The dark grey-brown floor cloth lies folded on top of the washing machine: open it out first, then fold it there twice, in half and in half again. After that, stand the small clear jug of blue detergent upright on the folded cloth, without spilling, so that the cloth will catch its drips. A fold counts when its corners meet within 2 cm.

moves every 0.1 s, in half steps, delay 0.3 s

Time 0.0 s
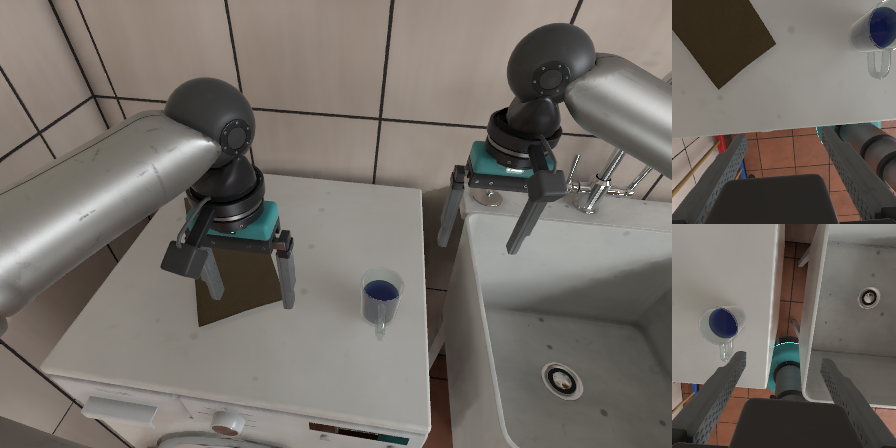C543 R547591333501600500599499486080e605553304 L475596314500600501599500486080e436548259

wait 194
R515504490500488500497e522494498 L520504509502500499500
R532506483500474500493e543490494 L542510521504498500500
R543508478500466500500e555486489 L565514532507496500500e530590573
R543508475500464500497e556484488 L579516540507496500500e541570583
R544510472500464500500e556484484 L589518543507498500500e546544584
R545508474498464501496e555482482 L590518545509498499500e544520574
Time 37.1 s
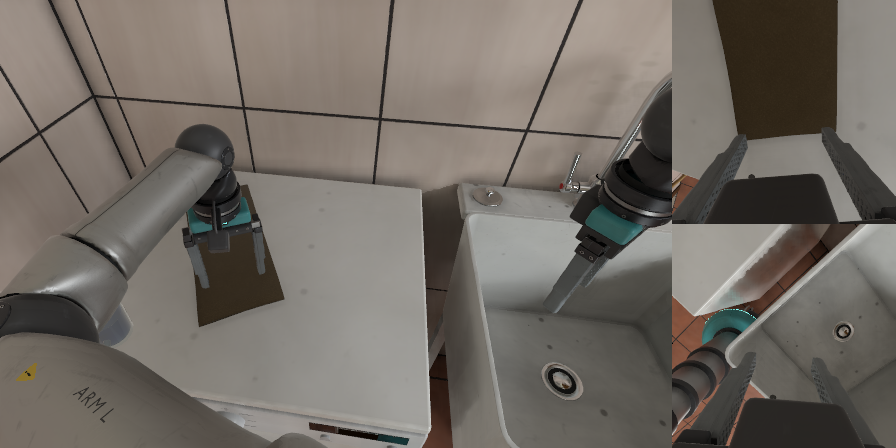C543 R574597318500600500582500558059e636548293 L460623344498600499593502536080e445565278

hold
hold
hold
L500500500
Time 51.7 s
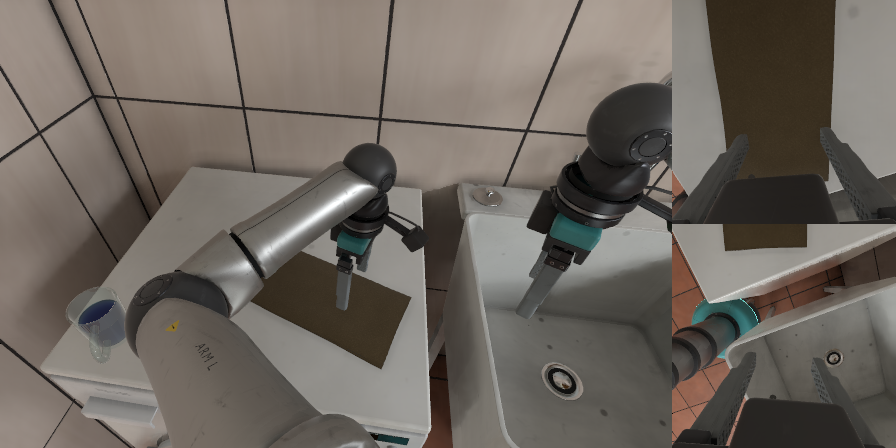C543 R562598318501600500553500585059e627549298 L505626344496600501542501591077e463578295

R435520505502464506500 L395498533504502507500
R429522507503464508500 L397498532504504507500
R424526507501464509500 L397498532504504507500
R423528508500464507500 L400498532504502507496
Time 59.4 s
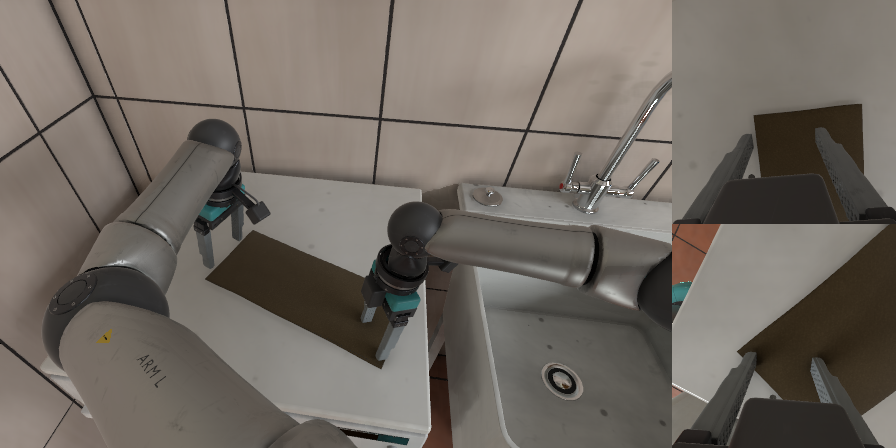C543 R516638325487599496471500596055e586572301 L450625361484598509547500588066e453569289

hold
hold
R500502500
R500504500
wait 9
R499502503500500500490
R498502504500500500490
R498502504500500500490
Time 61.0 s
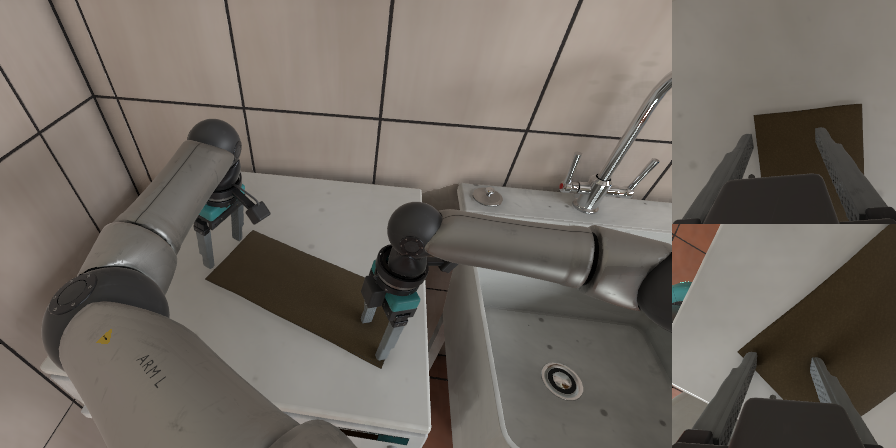C543 R516638325487599496471500596057e586572301 L450625361484598509547500588066e453569289

R498502504500500500490
R499502506500500500490
R498502504500500500490
R499502503
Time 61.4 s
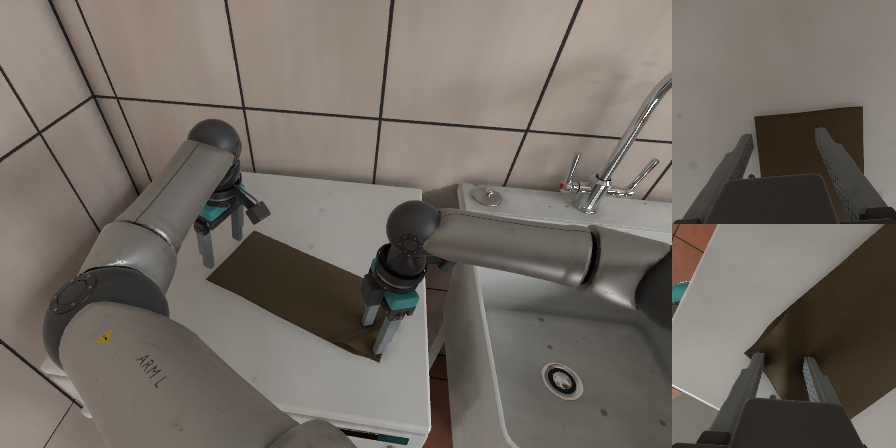C543 R516638326487599496471500596038e586572301 L450625361484598509547500588066e453569289

hold
hold
R500502500
hold
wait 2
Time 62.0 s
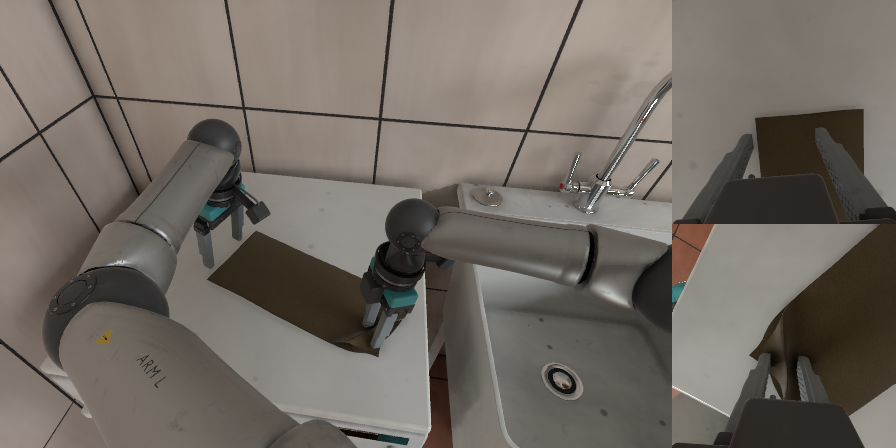C543 R516638327487599496471500596028e585572301 L450625361484598509547500588066e453569289

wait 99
R499502503500500500493
R499500503500500500490
R499500503500500500490
R498500504
hold
hold
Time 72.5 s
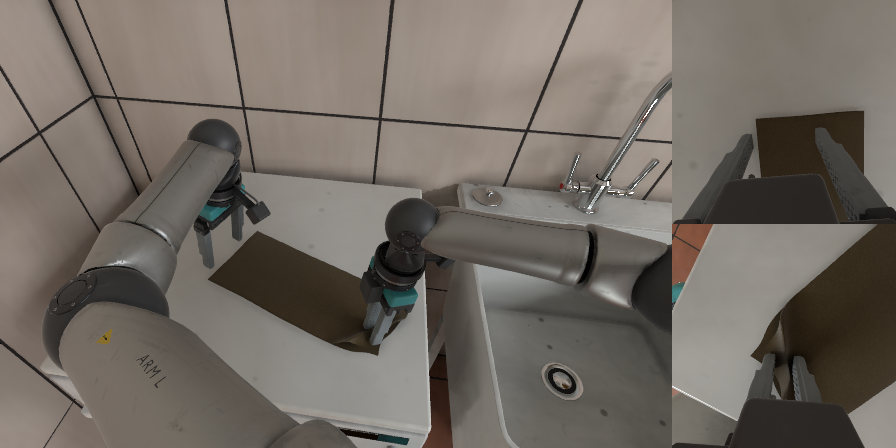C543 R515638327487599496471500596018e585572301 L450625361484598509547500588066e453569289

hold
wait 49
R501500502500500500496 L507516503
R499500503500500500494 L510532505500502500500
R499500503500500500495 L512538504
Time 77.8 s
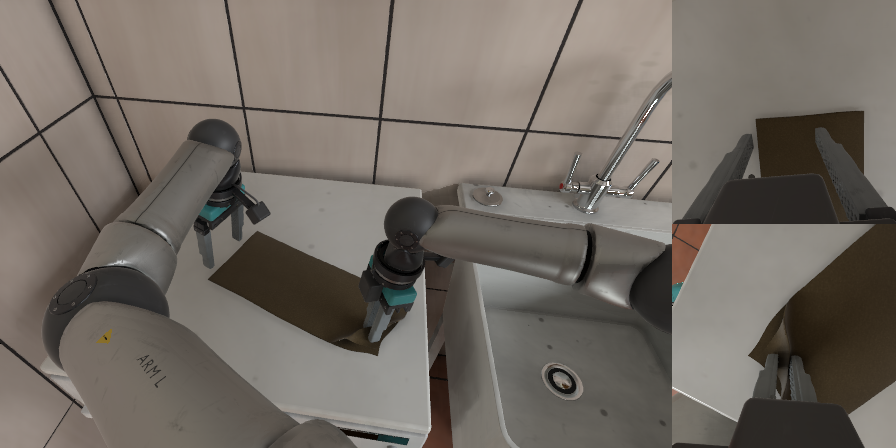C543 R515638327487599496471500596012e584572301 L450625361484598509547500588066e453569289

R498500501 L509534504
L507528503
L503522501
L500518500
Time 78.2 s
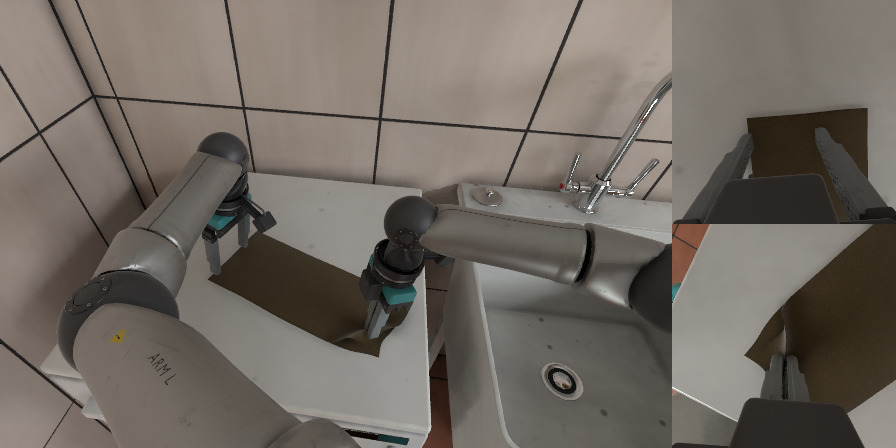C543 R515638328487599496471500596003e584571301 L452631362485598509547500588066e454571289

L500516500
L500510500
L500504500500502500500
hold
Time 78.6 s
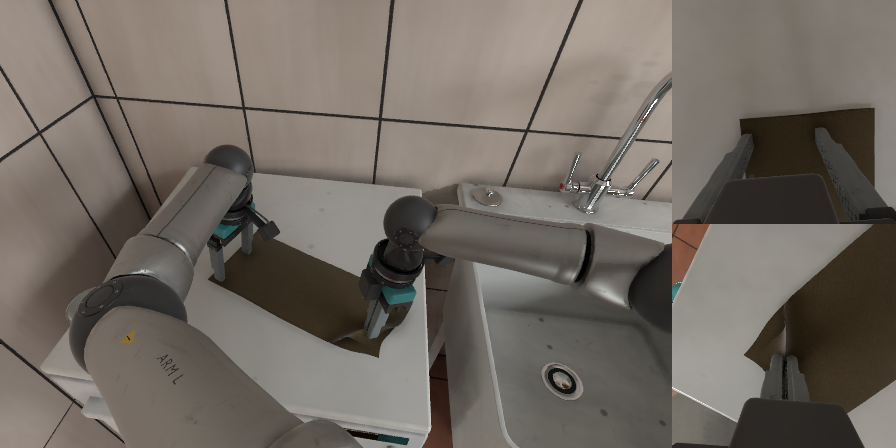C543 R515638328487599496471500596003e584571301 L452636363485598509547500588066e455573290

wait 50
R500498500
R500494500 L501500502500500500490
R501490502 L503500505500500500490
R501486502 L505500508500500500490
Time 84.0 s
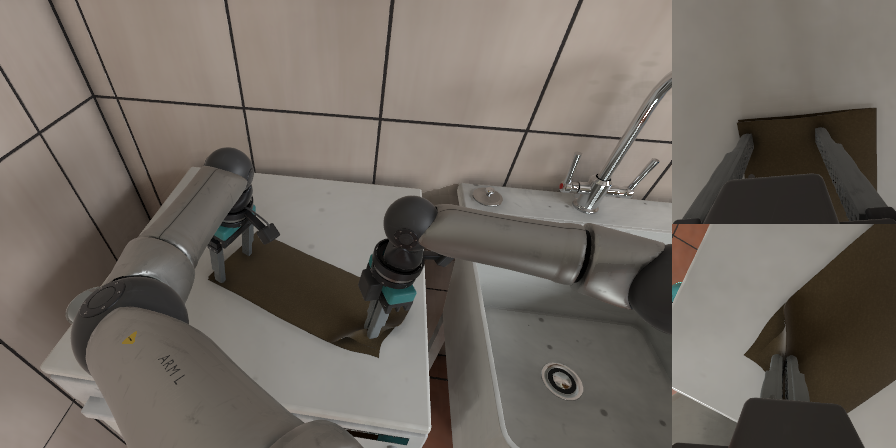C543 R515638328487599496471500596003e584571301 L452637363485598509548500588066e455574290

R500482500 L506500510498500501490
R500478500e505482504 L505500511500500500490
R500482500 L506502513500500500490
R500486500 L505500511500500500490
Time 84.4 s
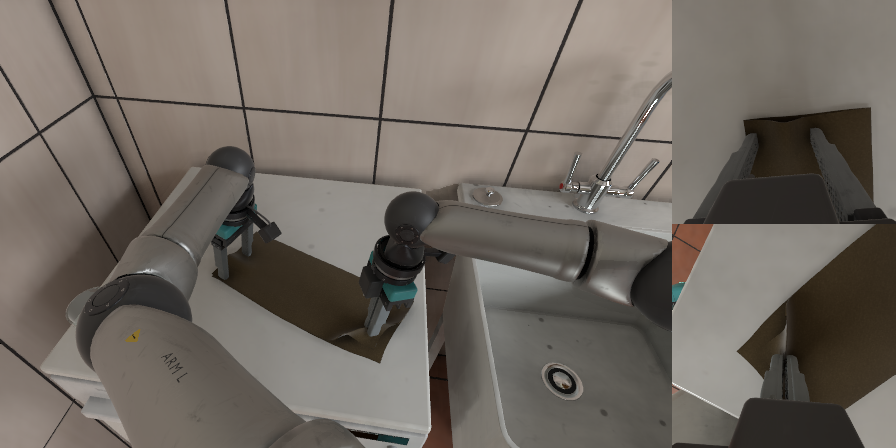C543 R515636328487599496471500596003e584571301 L453637364485598509548500588056e456574291

L504500507500500500490
L501500502500500500495
L500500500500500500505
hold
